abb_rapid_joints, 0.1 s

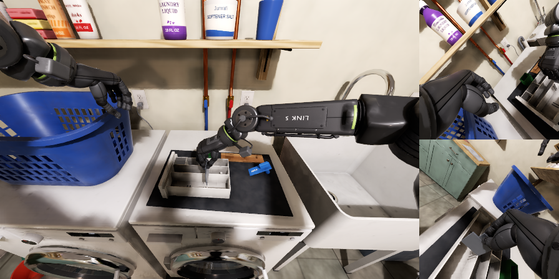R joints 116 22 -114 98 -40 39 139, 452 64 140, 0 8 -100, -7 99 8, 0, tips 13 34 104, 18 44 106, 6 44 106, -10 38 103, -23 40 92. L joints 13 125 19 122 114 -53 31, 425 263 337, 19 -4 -98, -96 20 -19, 18, tips 13 -24 105, 18 -55 105, 4 -55 105, -10 -55 102, -23 -57 91. Torso joints 644. Base. Camera 140 12 480, 80 10 -59, 13 -99 0
T_ROB_R: MoveAbsJ [116.5,22.0,-113.7,98.4,-39.9,39.1,138.5], vmax, fine, tool0;
T_ROB_R: g_MoveTo 0.0;
T_ROB_R: Set_thumb [13.4,34.4,104.0];
T_ROB_R: Set_index [17.7,44.0,106.0];
T_ROB_R: Set_middle [6.3,43.8,106.3];
T_ROB_R: Set_ring [-10.4,37.8,102.6];
T_ROB_R: Set_little [-22.7,39.9,92.0];
T_ROB_L: MoveAbsJ [13.1,125.3,18.8,121.7,114.1,-52.6,31.3], vmax, fine, tool0;
T_ROB_L: g_MoveTo 18.3;
T_ROB_L: Set_thumb [12.9,-24.0,104.5];
T_ROB_L: Set_index [17.8,-54.6,105.1];
T_ROB_L: Set_middle [3.9,-55.1,104.8];
T_ROB_L: Set_ring [-10.5,-55.1,102.3];
T_ROB_L: Set_little [-23.1,-57.4,91.3];
Set_torso [644.3];
Set_base [0.0,0.0,0.0];

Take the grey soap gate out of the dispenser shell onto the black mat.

T_ROB_R: MoveAbsJ [116.5,22.0,-113.7,98.4,-39.9,39.2,138.5], vmax, fine, tool0;
T_ROB_R: Set_thumb [15.6,60.9,90.6];
T_ROB_R: Set_index [16.0,26.6,97.5];
T_ROB_R: Set_middle [4.2,32.1,100.2];
T_ROB_R: Set_ring [-10.4,37.7,102.6];
T_ROB_R: Set_little [-22.6,39.9,92.0];
T_ROB_L: g_MoveTo 18.4;
T_ROB_L: Set_thumb [13.4,-23.6,104.5];
T_ROB_L: Set_index [18.5,-55.1,105.1];
T_ROB_L: Set_middle [4.3,-55.5,104.8];
Set_base [-0.1,0.0,0.0];
